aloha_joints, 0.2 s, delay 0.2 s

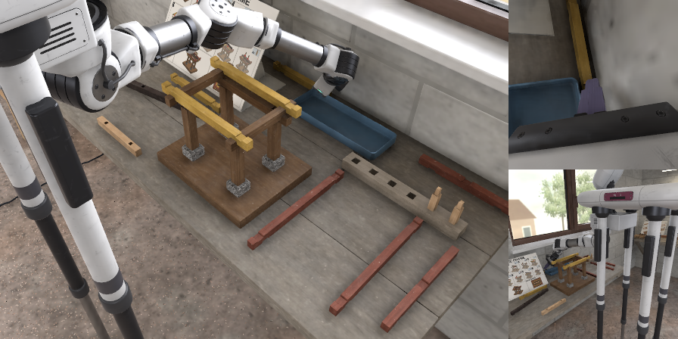R joints -17 81 117 54 128 70 25, 956 33 49, 41 55 -73, 87 -1 49, 0. Torso joints 686. Base. Camera -30 -699 925, 48 51 -72, 72 -70 -1
[-0.305, 1.411, 2.050, 0.950, 2.235, 1.230, 0.432, 0.00, 0.686, 0.000, 0.000, 0.000]

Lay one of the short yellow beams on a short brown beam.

[-0.486, 1.463, 1.989, 1.141, 2.161, 1.124, 0.518, 0.26, 0.686, 0.000, 0.000, 0.000]
